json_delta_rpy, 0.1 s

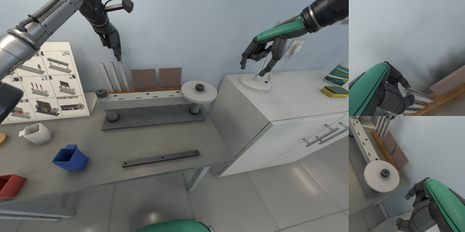R 553 -325 253, 0 0 -100, 83 55 0, 29, tips 15 16 124, 15 77 126, 6 44 74, -10 40 66, -22 39 60. L 775 147 215, -1 0 -100, -100 -4 1, 4, tips 15 -32 124, 16 -57 125, 7 -45 63, -10 -42 56, -22 -42 51. Base. Head -8 30. Camera 216 -13 415, 67 -12 -73, -13 -99 4

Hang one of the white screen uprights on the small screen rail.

{"left": {"position": {"x": 0.1, "y": 0.0, "z": 2.6}, "grip": 0.00}}
